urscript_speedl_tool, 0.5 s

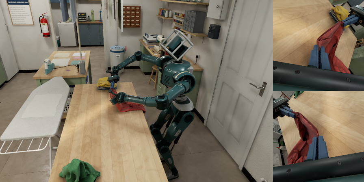R -212 770 1566, -10 52 -85, -86 38 33, 3. L -173 774 1354, -40 52 76, 69 -38 62, 3. Base. Camera 1790, 1 46 89, 100 -2 0

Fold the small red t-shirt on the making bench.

speedl(in_tool([0.003, 0.084, 0.052, -0.11, 0.02, 0.59]), a=5) # right
rq_move(255) # right
speedl(in_tool([0.003, -0.079, 0.055, 0.11, 0.01, -0.59]), a=5) # left
rq_move(255) # left
set_base([0.000, 0.000, 0.000])
